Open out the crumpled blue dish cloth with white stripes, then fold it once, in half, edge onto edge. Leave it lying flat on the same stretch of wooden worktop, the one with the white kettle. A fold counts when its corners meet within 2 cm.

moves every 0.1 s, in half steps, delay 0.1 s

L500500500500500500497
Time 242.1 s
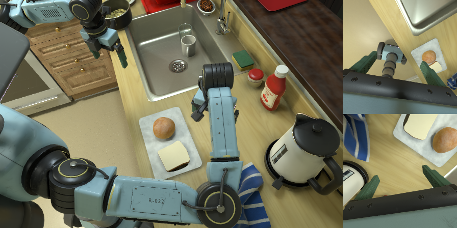C557 R515669345500600500412500547110e508640275 L431645398500600500589500454110e359604410

R502500496502510500500 L506502499502502498500
R507502487504528498500e499478472 L516506497504508496491
R514504473506552497500 L533510493505516491500
R520506460510578497497 L552514493509522485491
R524508454512594495500 L562518492511526483500
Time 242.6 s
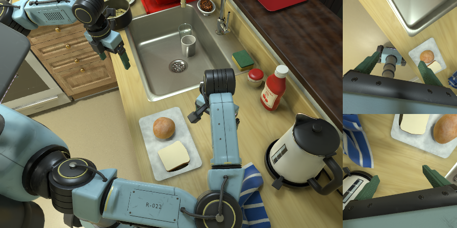C557 R517669341502600503429499571107e508637269 L437647397505600503584497446092e361605409

R524510452512600495500 L563520490511528483492
R522510452512600497500 L561520490510528481500
R522512452514600497497 L561520490512528481492e523510490
R520512454516600499500 L563522490512528481500e523514490
R516514456520600502500 L566520492510528481491e525514488
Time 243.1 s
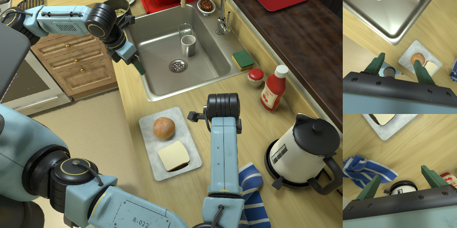C557 R524673327512599508516490598104e502625251 L454652394523597509566491425074e368609406

R512516459524600502500 L566520492510528481500e525520488
R510516459524598502497 L563518490512526481492e525522488
R510516457524598504500 L563518486512528481500e521522488
R512516457524598504500 L563520486511528483492
R514520455526598504500 L563520490510528481500
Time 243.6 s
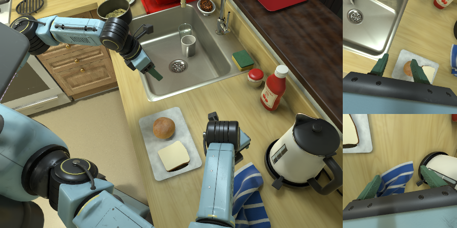C557 R527677315521597514588474541101e493613238 L472658391542590510542490410050e375614402

R518522450531596507497 L563520490510528481492
R519522448535594509507e463482467 L561518488510528481500
R523522448537596509500e465490469 L563516486512528481492
R524522450535594509500e469494473 L563516486512526481500
R524520452533588509500 L559516487511526483497
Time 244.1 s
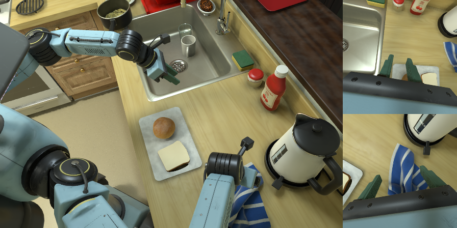C557 R533684300532593520579486441098e481606228 L491663387560580505513496401033e384624395

R518516458529572507500 L547514490507522487500
R511512471518548504503 L532508493505514489500
R505506486510526503500 L516502497503506494500
R504502496504510502495
hold
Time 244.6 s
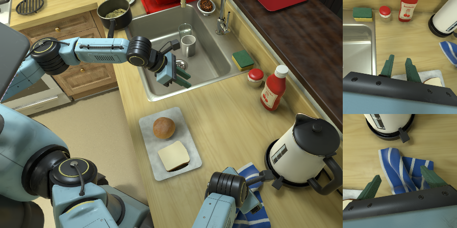C557 R536686293537591522549501413096e478606225 L498665385566575500501500400030e387628391

hold
L500500502
hold
hold
hold
R500504500 L500506500
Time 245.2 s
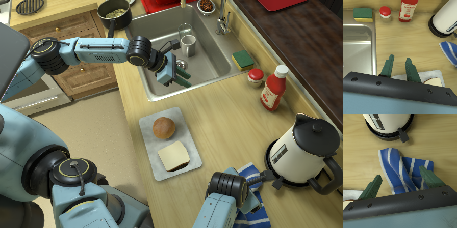C557 R536687293536591521549501413096e478606225 L498665385566575501501500400030e387628391

R500518500e500520498 L500518500e500514500
R500534500e500536498 L500534500e498530502
R500546500e502542500 L500546500e498542502
R500544500e502538502 L500544500e500542500
R500542500e500538502 L500542500e500540500
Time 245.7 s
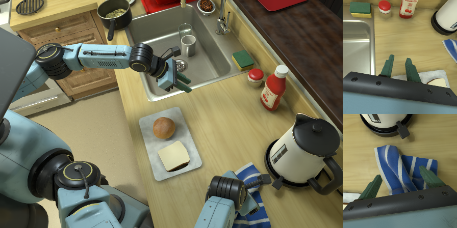C557 R536695293536591521550501413096e478612225 L498674385566575500501500400030e387634391

R500540500e500542500 L500540500e500540500
R500540500e500540500 L500540500e500540500
R500538500e500538500 L500538500e500538500
R500530500e496536498 L500530500e500534500
R500516500e494526497 L500514500e500522502
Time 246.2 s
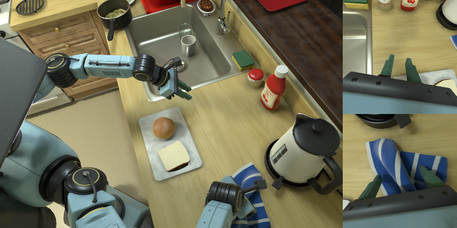C557 R536706293536591521550501413096e478623226 L498685385566575500501500400030e387645391

Le498508500
hold
R500500500
hold
hold
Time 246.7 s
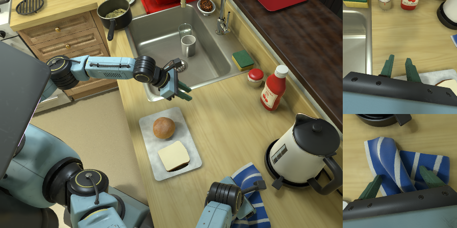C557 R536707293536591521550501413096e478626225 L498685385566575501501500400030e387648391

R500502500
hold
R501504510
R502504526
R507506550500498500500
R510504569500496500500
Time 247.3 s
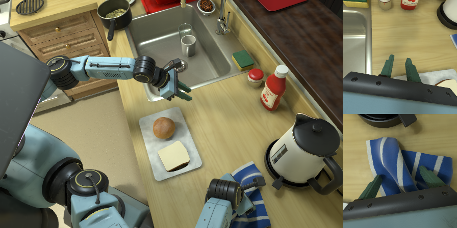C557 R536707297537591521550500413096e480627226 L498685385566575501501500400030e387648391

R511504581500494500500
R510504585500494500500
R504504586
R500504586500498500500
R492504585500498500500
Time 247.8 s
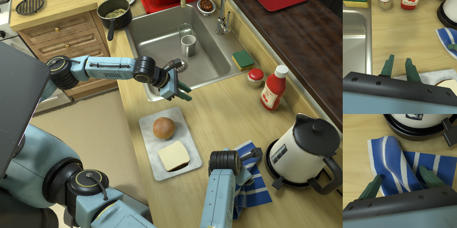C557 R539707319536591523553500415096e493636238 L498685385566575501501500400030e387648391

R484504586
R479504582500496500500
R477504582500490500500
R475504579500480500500
R475504577500472500500
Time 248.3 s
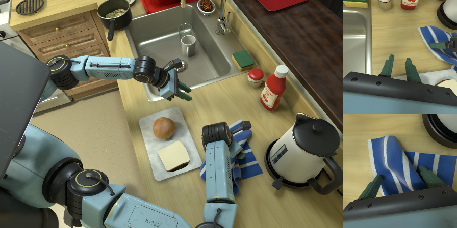C557 R533707344534591526560500420096e504651256 L498685385566575501501500400030e387648391

R474504567500466500500
R475504556500464500500
R480504544500464500500
R483504532500464500500
R484504524500466500500
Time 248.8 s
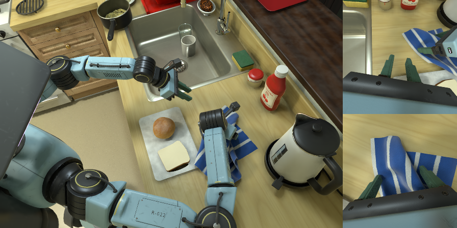C557 R528707357525591534581500441096e507656264 L498685385566575501501500400030e387648391

R482504522500464500500
R480504518500464500500
R477504514500464500500
R475504510500466500500
R472504507500466500500
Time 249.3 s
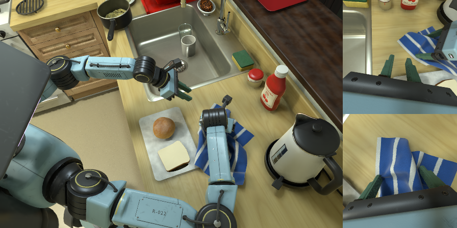C557 R523707362513590541595500470096e507657265 L498685385566575501501500400030e387648391

R472504505500466500500
R472504503500468500500
R478504502500474500500
R486504501498482500500
hold
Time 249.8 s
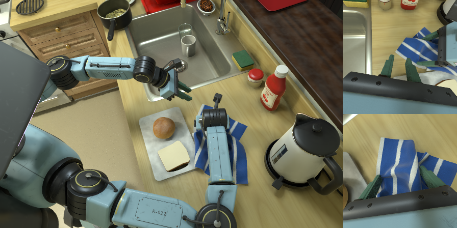C557 R516707363501590543600500497096e507657265 L498685385566575501501500400030e387648391

hold
hold
R498504500500498500500
R497504506500494500500
R491504515500490500500
R485504530500482500500
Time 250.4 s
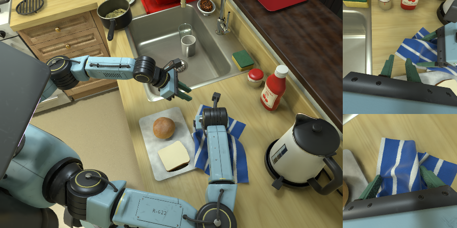C557 R515707365499590543600500503096e507658267 L498685385566575501501500400030e387648391

R478504542500474500500
R474504549500470500500
R474504549500470500500
R479504538500478500500
R486504523500486500500
